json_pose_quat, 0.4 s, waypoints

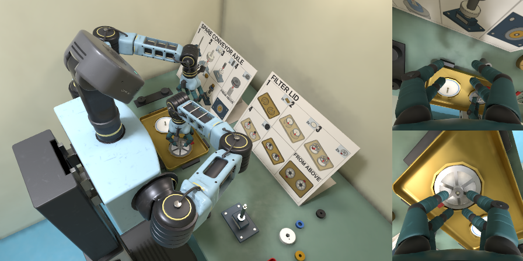R 332 155 36, 0 1 -100, -74 67 1, 30, tips 19 -23 131, 19 23 131, -19 16 129, -19 -16 129. L 469 280 101, 0 0 -100, 23 -97 1, 48, tips 19 32 131, 19 -32 131, -19 -32 131, -19 32 131. Base. Camera -19 -445 967, 36 51 -78, 82 -58 0
{"right": {"position": [0.332, 0.155, 0.036], "rotation": [0.003, -0.407, 0.913, 0.005], "gripper": 0.030, "thumb": [0.019, -0.023, 0.131], "index": [0.019, 0.023, 0.131], "middle": [-0.019, 0.016, 0.129], "ring": [-0.019, -0.016, 0.129]}, "left": {"position": [0.469, 0.280, 0.101], "rotation": [0.003, 0.993, 0.116, 0.001], "gripper": 0.048, "thumb": [0.019, 0.032, 0.131], "index": [0.019, -0.032, 0.131], "middle": [-0.019, -0.032, 0.131], "ring": [-0.019, 0.032, 0.131]}, "base": [0.000, 0.000, 0.000]}

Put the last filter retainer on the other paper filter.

{"right": {"position": [0.332, 0.069, 0.106], "gripper": 0.031, "thumb": [0.019, -0.024, 0.131], "middle": [-0.019, 0.023, 0.131], "ring": [-0.019, -0.022, 0.130]}, "left": {"position": [0.428, 0.223, 0.111], "rotation": [0.001, 0.993, 0.120, -0.001], "index": [0.019, -0.033, 0.132], "ring": [-0.019, 0.033, 0.131]}}
